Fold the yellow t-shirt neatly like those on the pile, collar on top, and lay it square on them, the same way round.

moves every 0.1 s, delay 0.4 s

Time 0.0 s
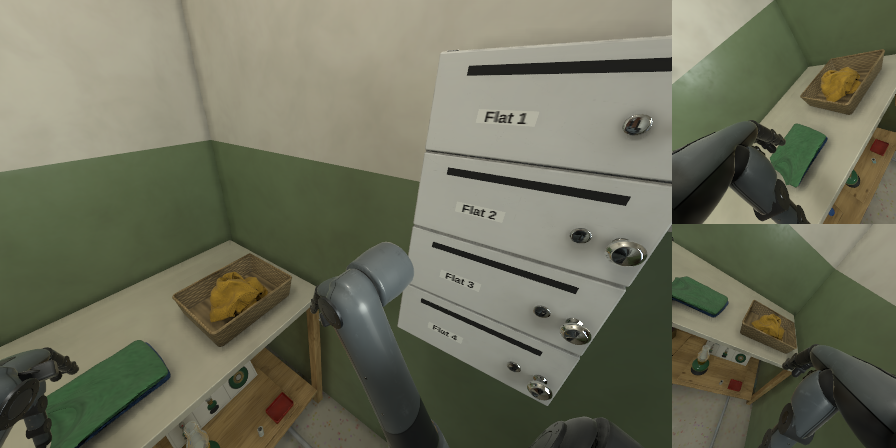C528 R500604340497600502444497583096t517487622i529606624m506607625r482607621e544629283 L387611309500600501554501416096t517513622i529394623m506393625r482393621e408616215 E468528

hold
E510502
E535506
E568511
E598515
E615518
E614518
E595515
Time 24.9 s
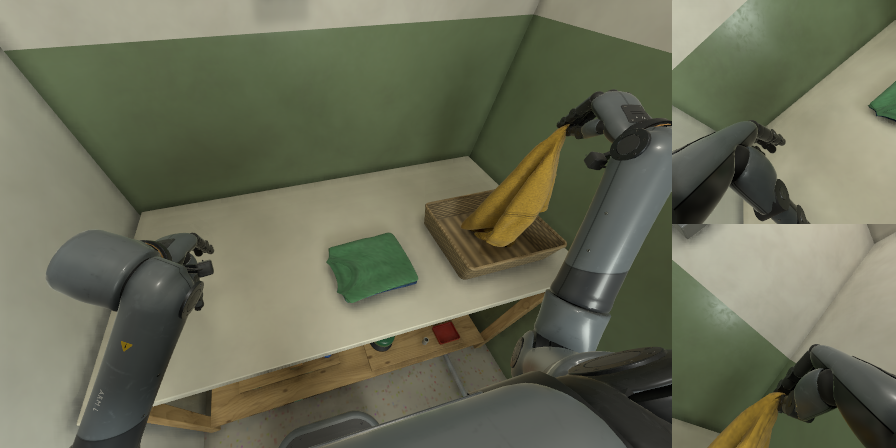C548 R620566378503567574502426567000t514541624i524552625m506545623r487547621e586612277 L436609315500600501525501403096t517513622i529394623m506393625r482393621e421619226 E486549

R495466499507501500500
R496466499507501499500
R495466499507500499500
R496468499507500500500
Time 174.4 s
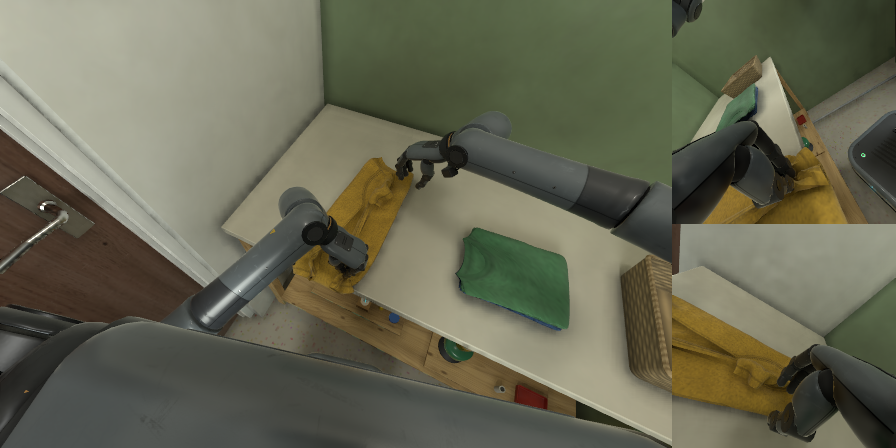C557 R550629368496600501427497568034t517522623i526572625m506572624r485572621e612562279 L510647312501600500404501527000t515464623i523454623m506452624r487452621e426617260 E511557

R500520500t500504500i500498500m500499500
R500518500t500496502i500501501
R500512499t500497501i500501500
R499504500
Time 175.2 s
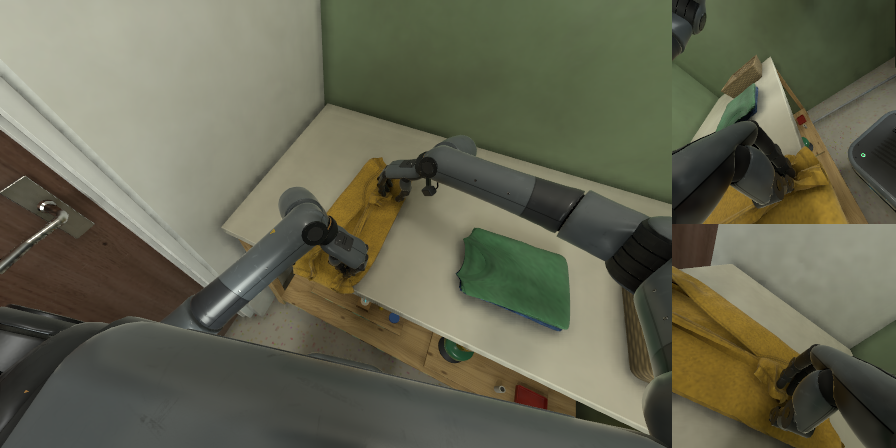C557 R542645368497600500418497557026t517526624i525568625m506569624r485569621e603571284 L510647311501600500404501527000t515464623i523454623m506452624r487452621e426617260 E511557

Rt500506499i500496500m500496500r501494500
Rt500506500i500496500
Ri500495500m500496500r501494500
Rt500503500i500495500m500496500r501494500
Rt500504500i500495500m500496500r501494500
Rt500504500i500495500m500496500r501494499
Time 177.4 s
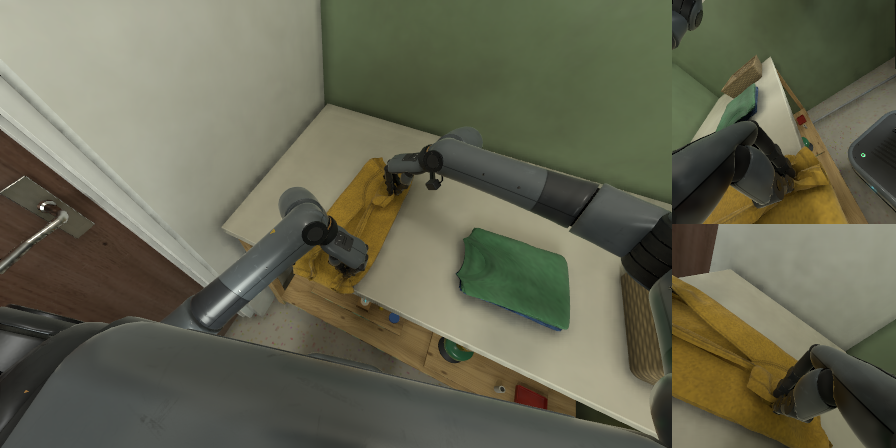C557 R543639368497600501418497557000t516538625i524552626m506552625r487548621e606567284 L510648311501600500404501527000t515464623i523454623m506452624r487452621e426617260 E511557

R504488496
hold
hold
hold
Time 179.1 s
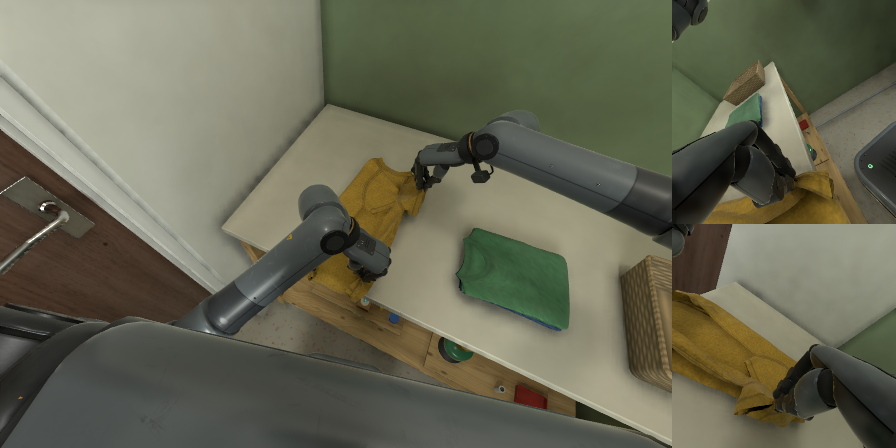C557 R557623359496600501418497557000t515541624i524551625m506553625r487548621e619558271 L520639305500600500404501527000t515464623i523454623m506452624r487452621e433619262 E511557

hold
hold
hold
R501500499
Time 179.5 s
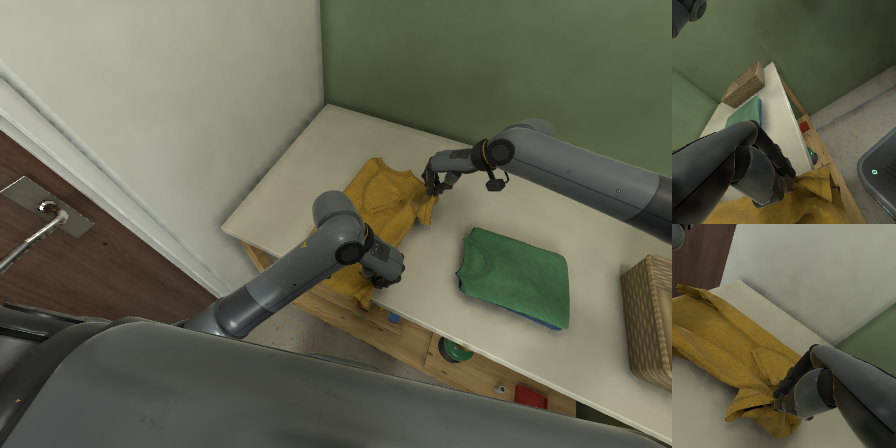C557 R564625356496600501418496557000t515541624i524551625m506553625r487548621e621557268 L526639302500600500404500527000t515464623i523454623m506452624r487452621e435619262 E511557

L500500500
hold
hold
hold
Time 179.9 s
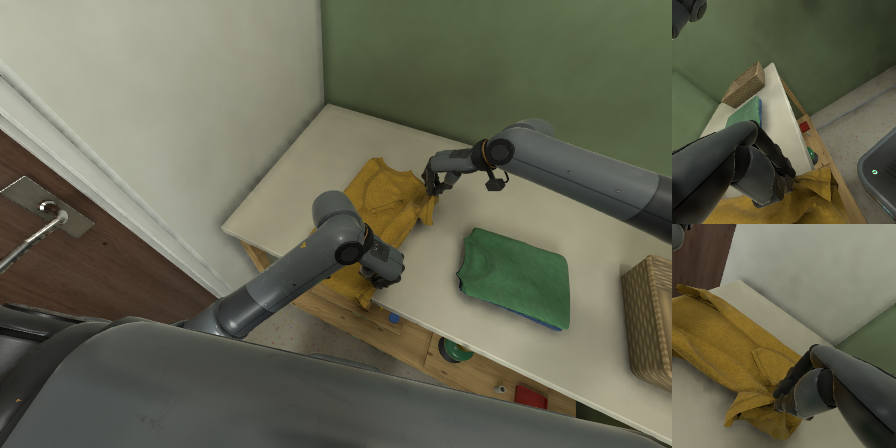C557 R564625356497600501418497557000t515541624i524551625m506553625r487548621e621557268 L526639302501600500404501527000t515464623i523454623m506452624r487452621e436619262 E511557

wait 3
R490498506 L495500503
R480496511 L491499505
R475495513 L489499506
R476495513 L489499506
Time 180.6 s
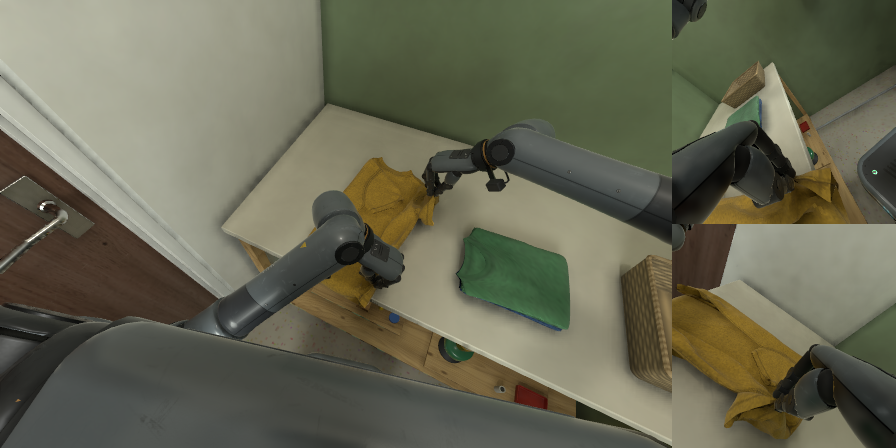C557 R564625355497600501418497557000t515541624i524551625m506553625r487548621e621557268 L526639302501600500404501527000t515464623i523454623m506452624r487452621e436619262 E511557

R477496512 L490499506
R477498513 L490500506
R475506513501502500500e485504517 L489502506e496498496
R473514513501504500500 L488505507
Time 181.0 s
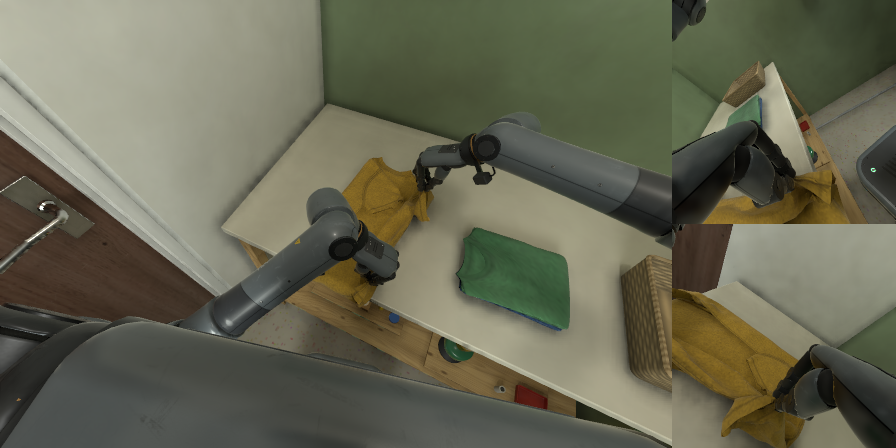C557 R557623359497600500418497557000t515541624i524551625m506553625r487548621e618558273 L523639304501600500404501527000t515464623i523454623m506452624r487452621e434619262 E511557

R472517513501505500500 L488506507
R473518512500504500500 L488506507
R480517510500504500500 L491506505
R487517507501504500500 L494507503
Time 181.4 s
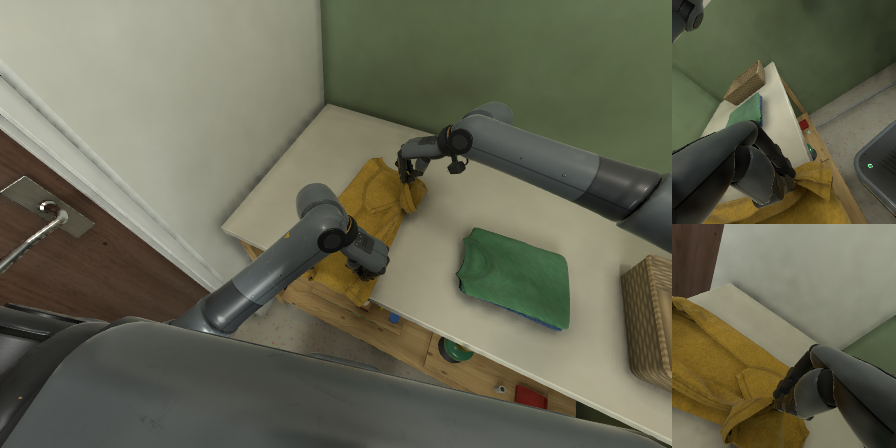C557 R546624365497600500418497558000t515541624i524551625m506553625r487548621e612560280 L519639306501600500404501527000t515464623i523454623m506452624r487452621e431619262 E511557

R489517505501503500500 L495508502
R490516505501503500500 L495508502
R489515505500503500500 L495508503
R489514505500503500500 L496507503
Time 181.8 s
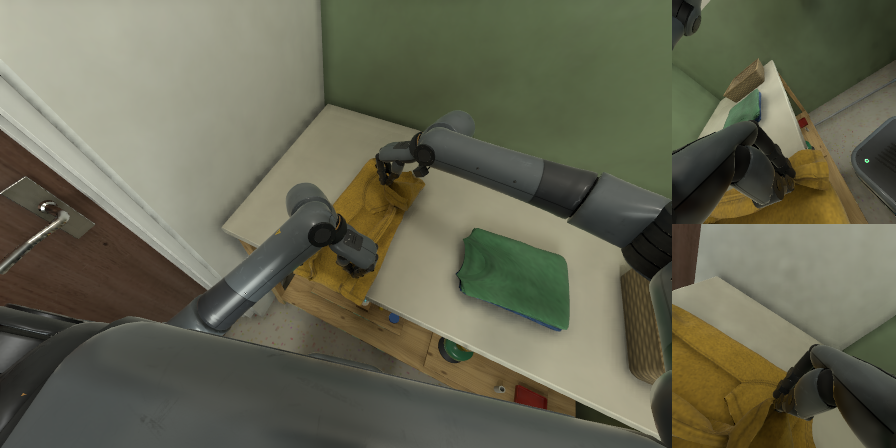C557 R535632370497600500422497563000t515541624i524551625m506553625r487548621e603565286 L514642309501600500404501527000t515464623i523454623m506452624r487452621e429618260 E511557

R493509503 L497504501
L499501500
hold
hold
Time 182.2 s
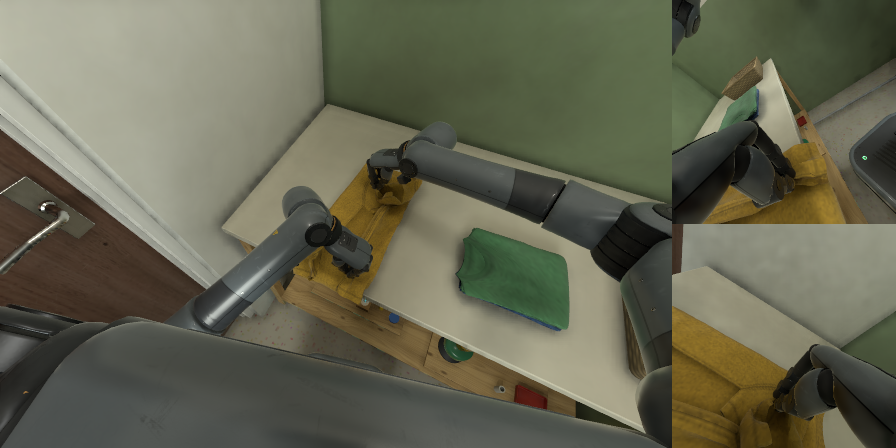C557 R531638372497600501425497566000t515541624i524551625m506553625r487548621e598570289 L512645310501600500404501527000t515464623i523454623m506452624r487452621e427618260 E511557

hold
hold
hold
R497503501 L499501501
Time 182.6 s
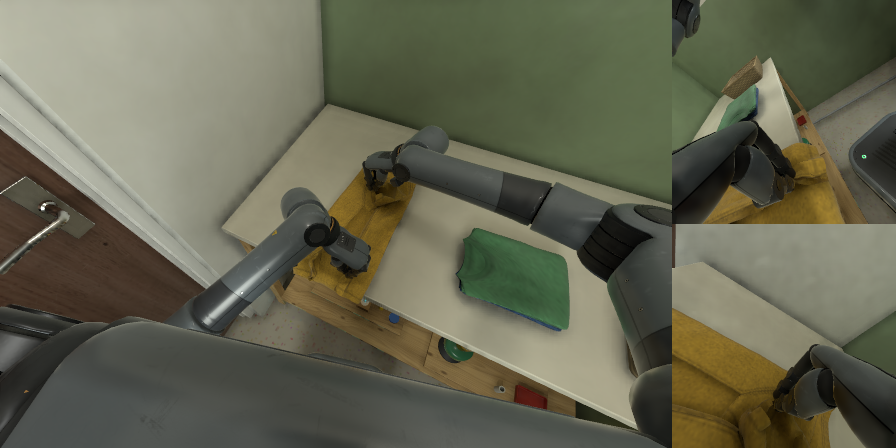C557 R529641373497600501426497567000t515541624i524551625m506553625r487548621e596571289 L511647311501600500404501527000t515464623i523454623m506452624r487452621e427618259 E511557

R494506502 L497502502
R492507502 L496503502
R492506502 L496503502
R495504501
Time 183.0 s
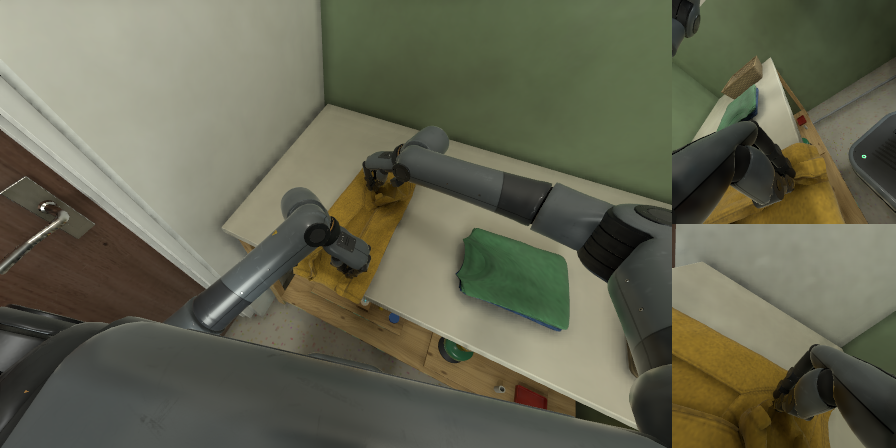C557 R529641373497600501426497567000t515541624i524551625m506553625r487548621e596571289 L511647311501600500404501527000t515464623i523454623m506452624r487452621e427618259 E511557

L499500500
hold
hold
hold
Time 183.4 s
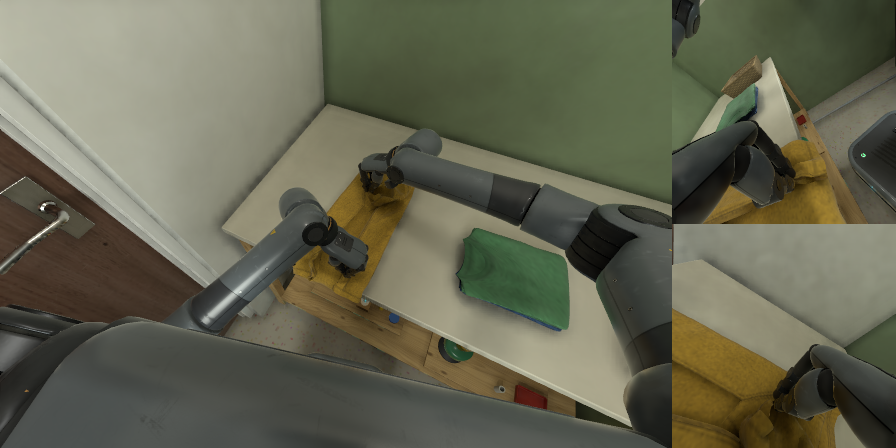C557 R526644374497600501426497567000t515541624i524551625m506553625r487548621e593573290 L510648311501600500404501527000t515464623i523454623m506452624r487452621e426617259 E511557

hold
Ri498482492 Lm500508496
Rt504522490i499489495m500496497r500505500 Lt504481493i499507496m500502498r500496501
Rt503502497i500505500m500507499r499512501 Lt502498498i501491501m500489500r499486501
Rt502484500i502517500m500516501r498521500 Lt502511501i502480502m500481501r498481502
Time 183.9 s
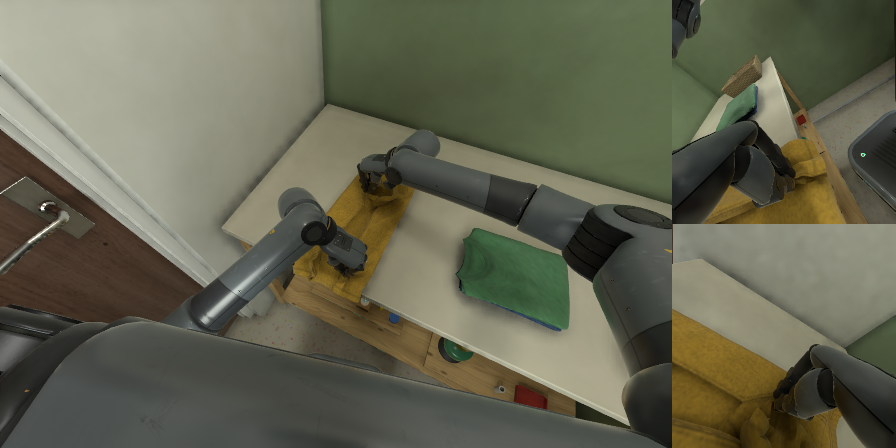C557 R525644374497600501426497567000t515541624i524551625m506553625r487548621e593573291 L509648312501600500404501527000t515464623i523454623m506452624r487452621e426617259 E511557

Rt502481500i502517500m500514500r498518501 Lt502514501i502481501r499486500
Rt501480500i502517499m500512500r499510499 Lt501515502i501485500m500486501r499493499
Rt500491500i501507499m500505499r500505499 Lt500507501i501491500m500494500r499494499
Rt500498500i500502500m500502500 Lt500502500i500496500
Ri500499500
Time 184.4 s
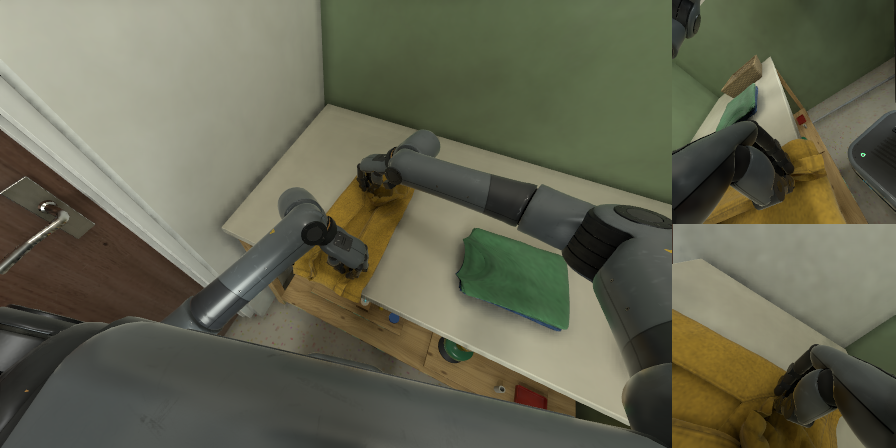C557 R525644374497600501426497567009t517536623i525560625m506563625r486562622e593573291 L509648312501600500404501527010t517467622i524442625m506439624r486437622e426617259 E511557

Lr500499500
hold
hold
hold
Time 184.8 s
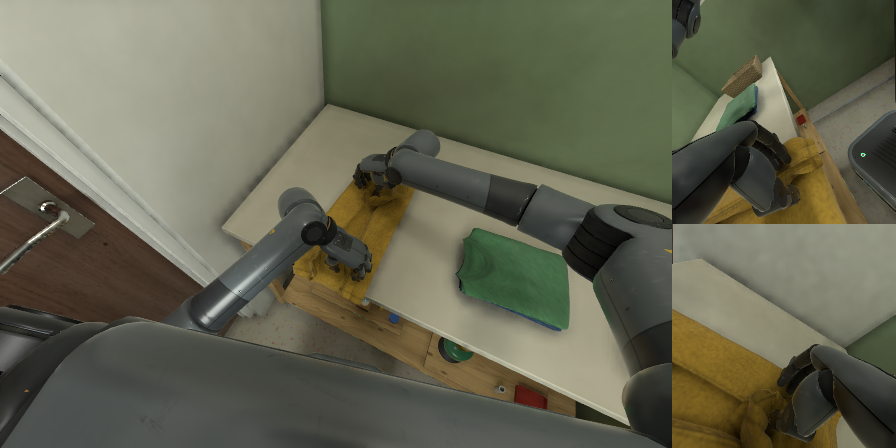C557 R525644374497600501426497567032t517522624i526571624m506570624r485570621e593573291 L509648312501600500404501527031t517477624i526430625m506430625r485431621e426617259 E511557

hold
R500489500 L500488500
R501477499e508487501 L500477501
R502472499 L499472502
R504474499500501500500 L496474504500499500500e504500507
R515481498500504500500 L488481514500494500500
R528489495500506500500 L480489525500489500500
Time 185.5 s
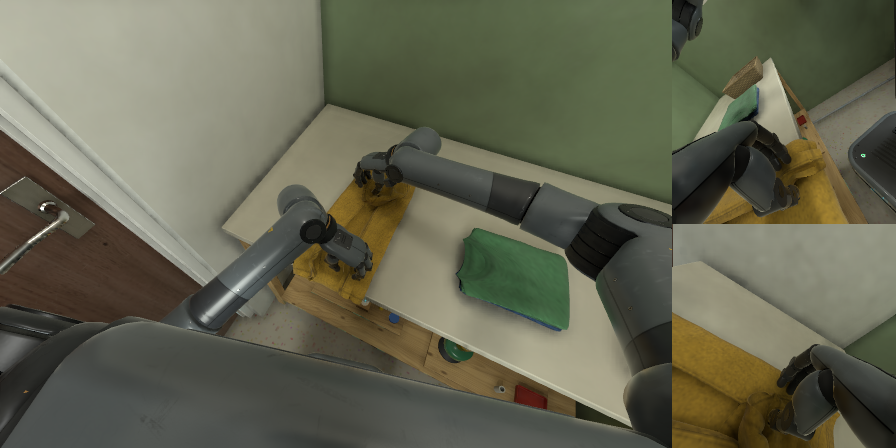C557 R525641374497600501426497567031t517523624i526570625m506570625r485570621e593573290 L509644312501600500404501527030t517477623i526430625m506430625r485430621e426617260 E511557

R534494493500508500500 L477493529500487500500
R534495493500509500500 L476494530500487500500
R533495494499508500500 L476494528500487500500
R533495495499508500500e518491485 L475493528500487501500
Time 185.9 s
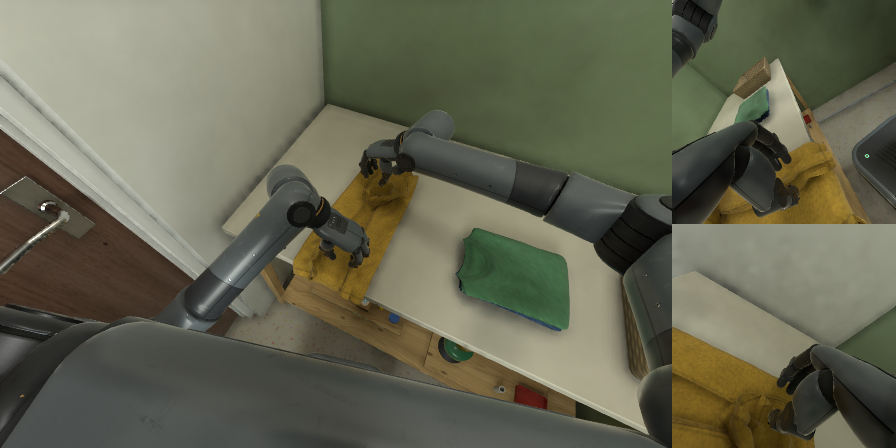C557 R528632373497600502428497569031t517523624i526570625m506570625r485570621e599567289 L507635315501600500403501523030t517477623i526430625m506430625r485430621e427617263 E511557

R533494495500508500500 L475493529500487501500
R533493495500508500500 L476493529500487500500e500498505
R534494494500508500500 L476492528500487500500
R534494494500508500500 L476492528500486500500
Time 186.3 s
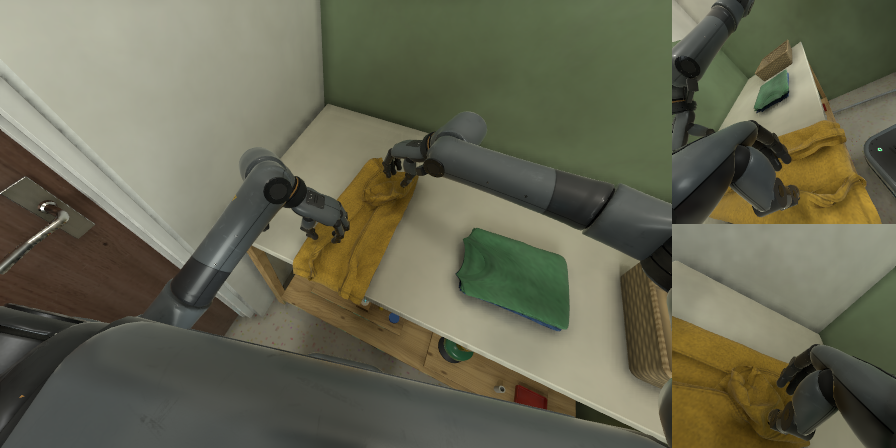C557 R545629370497600502438497579031t517523624i526570625m506570625r485570621e608565282 L495632329501600500400501501030t517477623i526430625m506430625r485430621e424616264 E511557

R532495494499509500500 L476493528501486500500
R530495495499508500500 L477495527501488501500
R518498496500505500500 L486497517500493501500
L495499506500497500500
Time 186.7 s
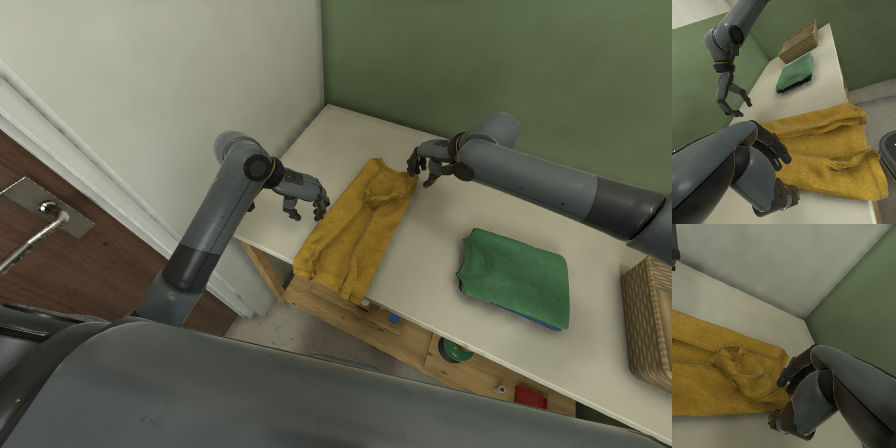C557 R557626369497600503447496585031t517523624i526570625m506570625r485570621e615562275 L485629340501600499401501484030t517477623i526430625m506430625r485430621e424615266 E511557

R501500500
hold
L501500499
hold
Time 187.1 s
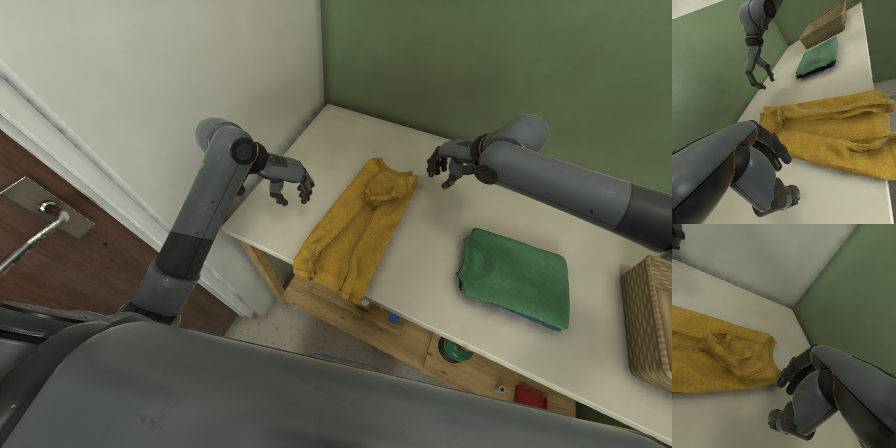C557 R569625366497600503457496590031t517523624i526570625m506570625r485570621e620560269 L476627351501600500405500468030t517477623i526430625m506430625r485430621e423614270 E511557

L501500499
L501500499
hold
hold
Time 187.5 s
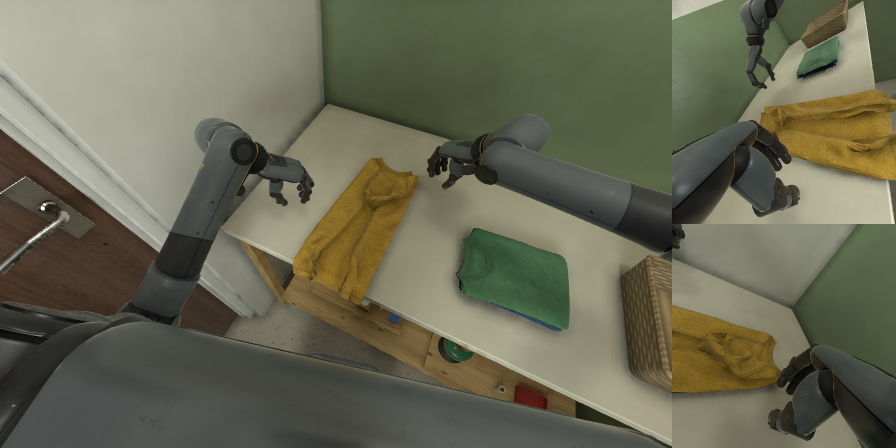C557 R569625366497600503457496590031t517523624i526570625m506570625r485570621e620560269 L476627351501600500406501467030t517477623i526430625m506430625r485430621e423614270 E511557

R481503504t500501500r500499500
R462507508t500505499i500498499m500498499
R454508509t500501500i500499500m500499500
R455508510t500504499i500499500m500499500
R456508510t500499500e477511523
